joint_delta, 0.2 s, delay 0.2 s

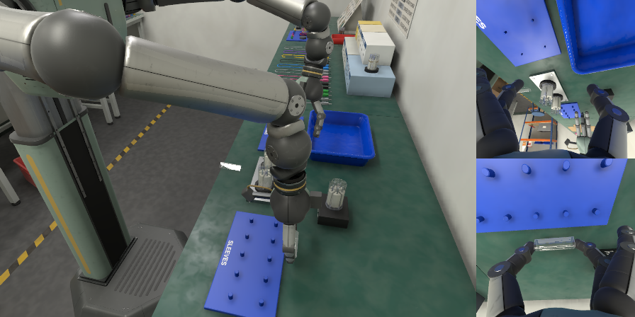R joints 95 26 -119 71 -62 8 46, 656 -227 52, 10 0 -100, -2 100 0, 61, tips 0 -42 145, 23 95 135, 0 36 147, -23 95 136. L joints 94 25 -112 61 -68 34 -74, 630 165 106, -15 -34 -93, 92 -39 0, 105, tips 0 62 145, 23 -102 129, 0 -61 147, -23 -102 129. Torso joints 739. Base. Camera 664 -664 568, -21 79 -58, 97 24 -3

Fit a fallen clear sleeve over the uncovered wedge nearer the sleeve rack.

R492528536559465446656485t500502500i500500500m500497500r500503497 L500500500500500500500501t500500500i500500500m500499500r500500500 B500500500
